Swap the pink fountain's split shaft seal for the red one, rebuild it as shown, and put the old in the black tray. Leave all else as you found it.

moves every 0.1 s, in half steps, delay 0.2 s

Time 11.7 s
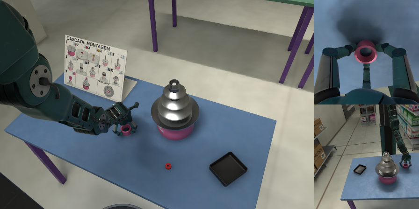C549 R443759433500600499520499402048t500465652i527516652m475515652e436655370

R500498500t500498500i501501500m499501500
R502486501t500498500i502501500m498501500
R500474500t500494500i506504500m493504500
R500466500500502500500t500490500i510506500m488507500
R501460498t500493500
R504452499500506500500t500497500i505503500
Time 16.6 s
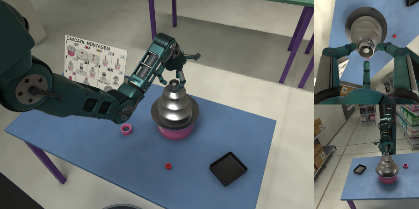C549 R506685439500600499454499411058t500463653i532518652m468519652e459647375

hold
Rt500503500i498499500m502499500
R498500499t500509500i493496500m507496500
R498502499t500512500i490494500m510494500
R500502500t500504500i493496500m507496500
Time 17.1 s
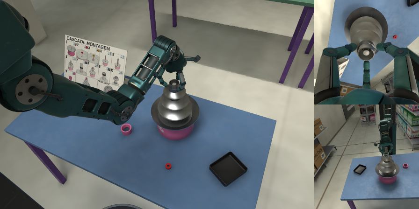C549 R507687439500600499454499411056t500464653i531518652m468518652e459647374

Rt500507497i491495496m509495497
Rt500516493i481489490m519489491
Rt500527487i470483481m530483481
Rt500527486i469482480m531482479
Rm531482480
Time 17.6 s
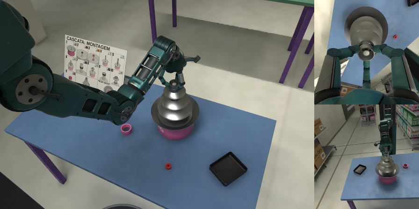C549 R506687440500600499454499411037t500473652i522513651m477513651e459647374

Rt500526487
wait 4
R501496498
hold
hold
R501496498500454500500
R499496496500408500500
R501496496500388500500
R501498496499386502500
R501498498499386502500
